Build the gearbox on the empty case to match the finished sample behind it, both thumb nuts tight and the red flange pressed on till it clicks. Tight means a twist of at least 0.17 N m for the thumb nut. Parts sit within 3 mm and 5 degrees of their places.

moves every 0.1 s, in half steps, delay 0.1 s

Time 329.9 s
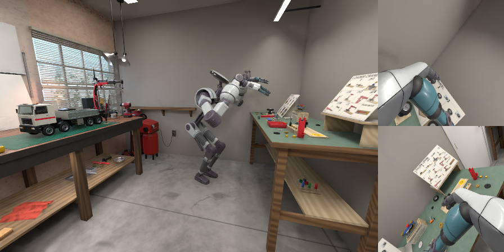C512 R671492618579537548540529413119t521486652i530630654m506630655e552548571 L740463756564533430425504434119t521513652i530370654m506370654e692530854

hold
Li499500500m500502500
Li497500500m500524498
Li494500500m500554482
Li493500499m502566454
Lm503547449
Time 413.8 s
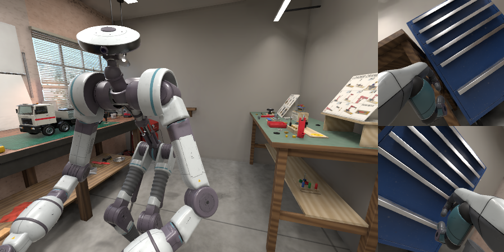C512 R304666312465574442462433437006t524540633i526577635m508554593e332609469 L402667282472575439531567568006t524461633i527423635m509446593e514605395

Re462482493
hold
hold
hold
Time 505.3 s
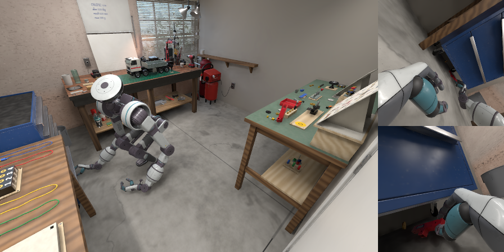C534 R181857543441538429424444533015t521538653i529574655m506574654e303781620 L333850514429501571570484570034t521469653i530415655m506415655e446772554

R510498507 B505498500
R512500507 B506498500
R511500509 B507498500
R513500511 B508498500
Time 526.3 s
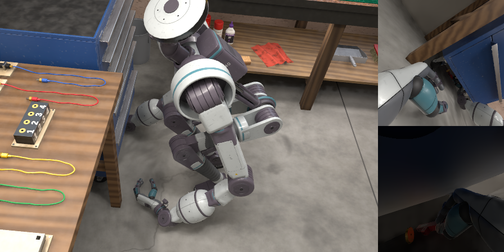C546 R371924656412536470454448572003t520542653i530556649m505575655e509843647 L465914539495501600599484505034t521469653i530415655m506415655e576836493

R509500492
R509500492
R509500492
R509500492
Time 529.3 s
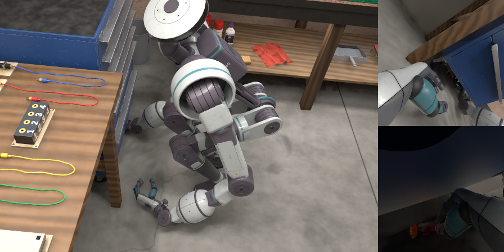C546 R382924650413538470453449572003t520542653i530556649m505575655e521843644 L465914539495501600599484505034t521469653i530415655m506415655e576836493

R511500494
R511502494500500497500
R512502496
R512500496
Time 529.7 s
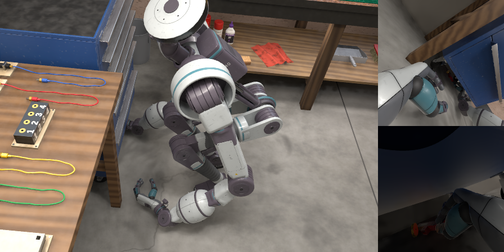C546 R384925649413539470453449572003t521542653i530556649m505575655e524842643 L465914539495501600599484505034t521469653i530415655m506415655e576836493

R511500494
R511500494
R512500496
R512500496
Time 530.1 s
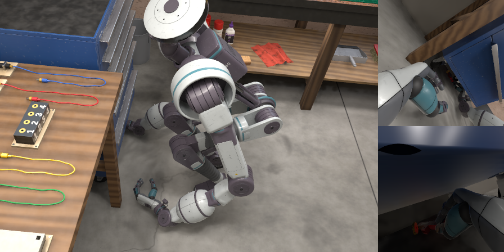C546 R386925648413539470453449572003t521542653i530556649m505575655e526842643 L465914539495501600599484505034t521469653i530415655m506415655e576836493

R512500496
R510500497
R510500497
R509498495
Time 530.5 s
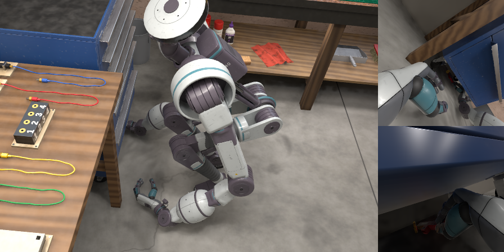C546 R388925647413539470453449572003t521542653i530556649m505575655e527842643 L465914539495501600599484505034t521469653i530415655m506415655e576836493

R511498494
R511500494
R512502496
R512500496
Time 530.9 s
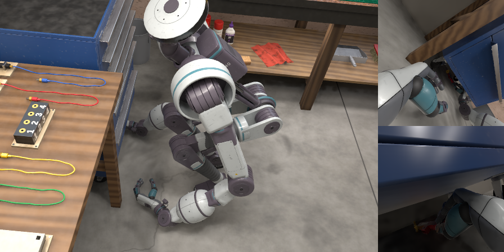C546 R391925646413539470453449572003t521542653i530556649m505575655e529842642 L465914539495501600599484505034t521469653i530415655m506415655e576836493

R512500496
R511500494
R511500494
R511500494
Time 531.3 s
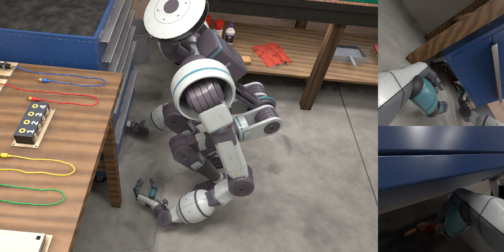C546 R393925645413539470453449572003t521542653i530556649m505575655e531841642 L465914539495501600599484505034t521469653i530415655m506415655e576836493

R512500496
R510500497
R510500497
R511500494
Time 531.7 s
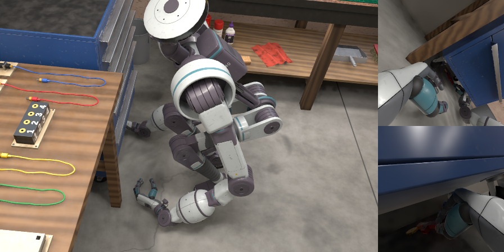C546 R395925644413539470453449572003t521542653i530556649m505575655e533841641 L465914539495501600599484505034t521469653i530415655m506415655e576836493

R511500494
R512500496
R512500496
R512500496
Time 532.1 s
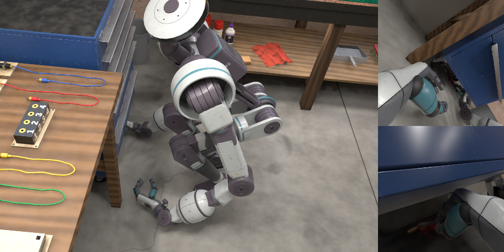C546 R397925643413539470453449572003t521542653i530556649m505575655e534841641 L465914539495501600599484505034t521469653i530415655m506415655e576836493

R509500495
R509500495
R511500494
R512498496
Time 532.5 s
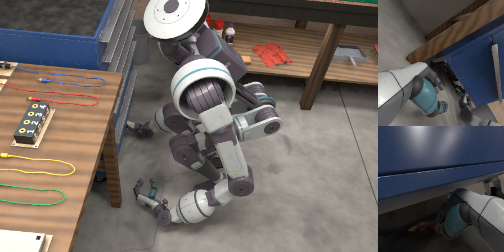C546 R400925642413539470453449572003t521542653i530556649m505575655e537840640 L465914539495501600599484505034t521469653i530415655m506415655e576836493

R512498496
R512500496
R512502496
R512500496
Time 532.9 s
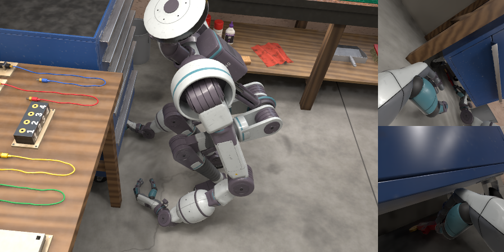C546 R402925642413539470453449572003t521542653i530556649m505575655e538840640 L465914539495501600599484505034t521469653i530415655m506415655e576836493

R511500494
R511500494
R509500495
R510500497
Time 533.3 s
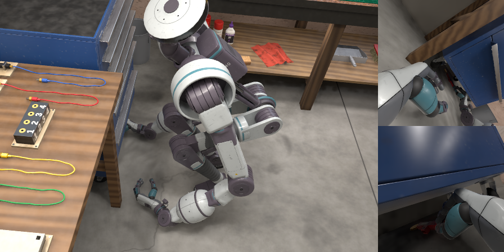C546 R404925640413539470453449572003t521542653i530556649m505575655e540839639 L465914539495501600599484505034t521469653i530415655m506415655e576836493

R512500496
R512500496
R511500494
R507500497
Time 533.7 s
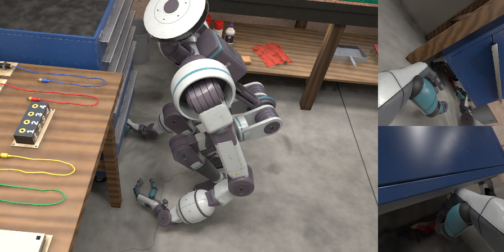C546 R406925640413539470453449572003t521542653i530556649m505575655e542839639 L465914539495501600599484505034t521469653i530415655m506415655e576836493

hold
hold
hold
R504498499
R507498497
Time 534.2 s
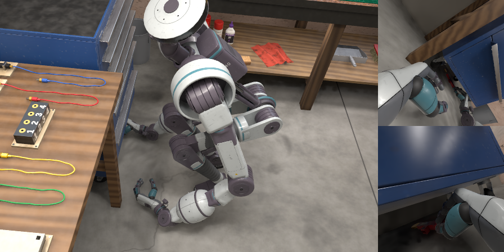C546 R407925639413539470453449572003t521542653i530556649m505575655e542838639 L465914539495501600599484505034t521469653i530415655m506415655e576836493

R511500494
R509500495
R512500496
R510500497
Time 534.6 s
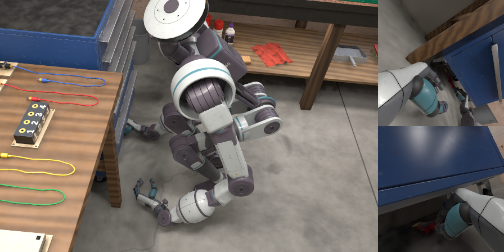C546 R409925638413539470453449572003t521542653i530556649m505575655e544838638 L465914539495501600599484505034t521469653i530415655m506415655e576836493

R507500497
hold
R502500499
hold
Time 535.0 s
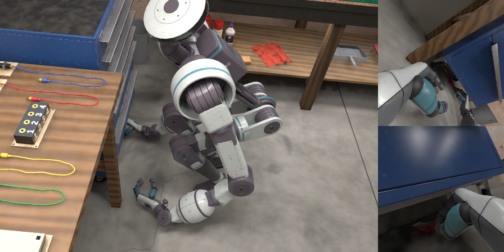C546 R410925638413539470453449572003t521542653i530556649m505575655e545838638 L465914539495501600599484505034t521469653i530415655m506415655e576836493

hold
R495500507500498500500t496521493i499498499m502480490
R487500516500496500500
R480500523500494500500
R480498523500494500500
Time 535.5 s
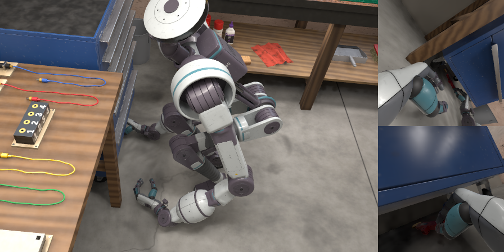C546 R409925640413539469451449571003t521542653i529555649m507575655e544838639 L465914539495501600599484505034t521469653i530415655m506415655e576836493

R480498523500494500500
R480500523500494500500
R480500523500494500500
R480498523500494500500
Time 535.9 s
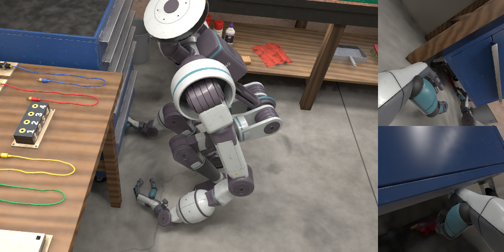C546 R405925644415538464449449569004t521541653i529555649m507575655e539838646 L465914539495501600599484505034t521469653i530415655m506415655e576836493

R479498522502494499500
R479500522502496499500
R481500521500496500500
R480500523500494500500
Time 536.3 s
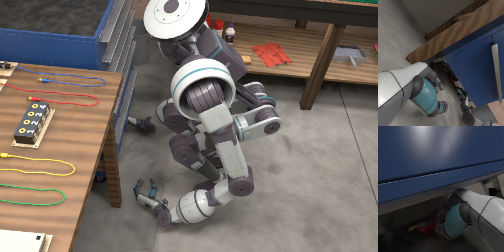C546 R401925648416538461446449567004t521541653i529555649m507575655e535837651 L465914539495501600599484505034t521469653i530415655m506415655e576836493

R482500525500494500500
R480498523500494500500
R479498522500494500500
R479500522500494500500
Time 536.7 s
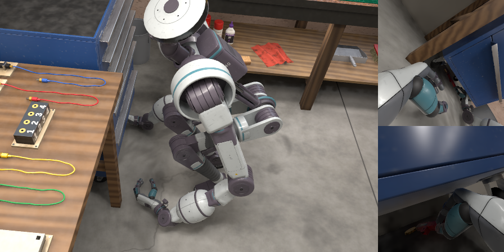C546 R397924653418538458443449564003t521541653i529555649m507575655e529837656 L465914539495501600599484505034t521469653i530415655m506415655e576836493

R480500523
R482500522502496499500t498522492
R485498517502496499500
R493500508
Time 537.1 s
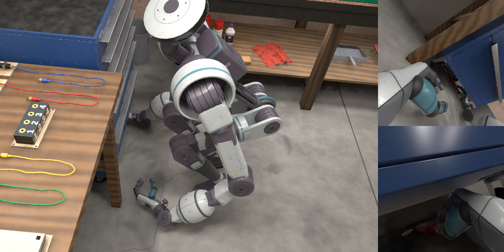C546 R393924657419538455441449562003t521541653i529555649m507575655e524836661 L465914539495501600599484505034t521469653i530415655m506415655e576836493

hold
R500500500500500500500t498523492
Rm500479490
R500500500
R497500500
R493500498500498500500
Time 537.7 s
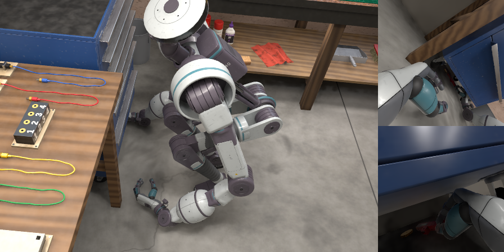C546 R392924658420538454440449562003t521542653i529555649m507575655e523836662 L465914539495501600599484505034t521469653i530415655m506415655e576836493

R489500496
R486500496500498500500
R486500496500498500500
R488498497
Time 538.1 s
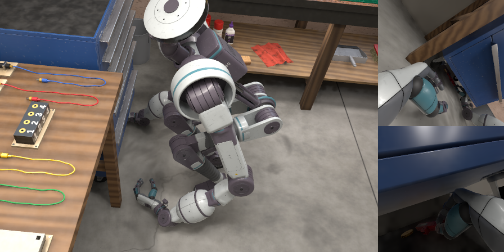C546 R391925657420538453440449561003t521542653i529555649m507575655e521836662 L465914539495501600599484505034t521469653i530415655m506415655e576836493

R490500498500498500500
R490500498
R488500497500496500500
R488500497
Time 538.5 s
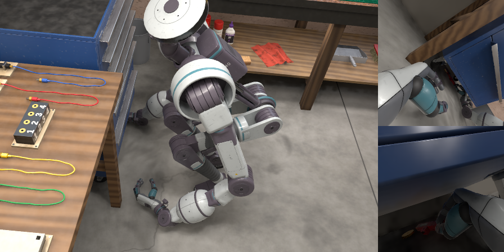C546 R388924656421537452439449561003t521542653i529555649m507575655e518836662 L465914539495501600599484505034t521469653i530415655m506415655e576836493

R488498497
R489500496502498499500
R489500496
R488500497500498500500
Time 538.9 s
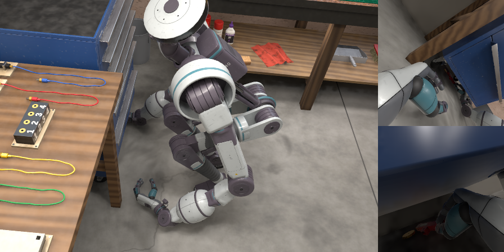C546 R386924656422538451438449559003t521542653i529555649m507575655e516836663 L465914539495501600599484505034t521469653i530415655m506415655e576836493

R489500496500498500500
R488500497500498500500
R489500496500498500500t499522492i501500500
R488500497500496500500
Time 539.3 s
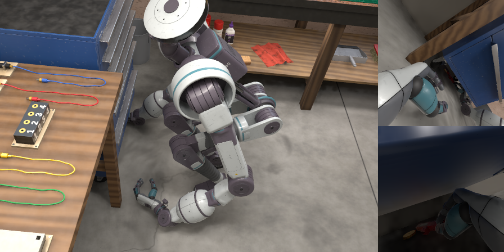C546 R384924655422538450437449559003t521542653i529555649m507575655e514836663 L465914539495501600599484505034t521469653i530415655m506415655e576836493

R488500497
R488498497
R489500496500498500500
R488500497
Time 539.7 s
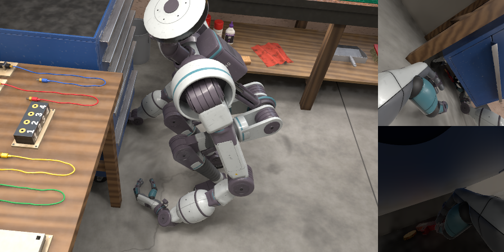C546 R381924654423537448436449557003t522542653i530556649m507575655e511836663 L465914539495501600599484505034t521469653i530415655m506415655e576836493

R488500497500498500500
R489498496502498499500
R491498495502496499500
R494500492500496500500
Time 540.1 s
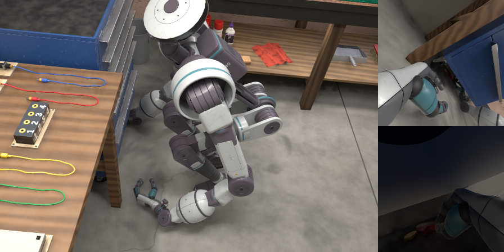C546 R379924653424538447435449556003t522542653i530556649m507575655e508837663 L465914539495501600599484505034t521469653i530415655m506415655e576836493

R497502490
R498500488500496500500
R501498489
R504498489500496500500
